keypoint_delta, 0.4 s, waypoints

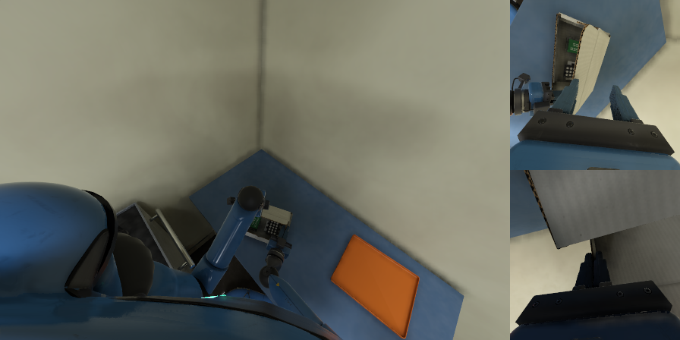R 141 812 323, 40 18 90, -90 -10 42, 6. L 20 660 361, 15 91 39, 23 -42 88, 58. Base. Camera 933, 0 77 64, 100 0 0

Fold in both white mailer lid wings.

R500501500495499503505500498 L508503508500506489492499498 B500500500
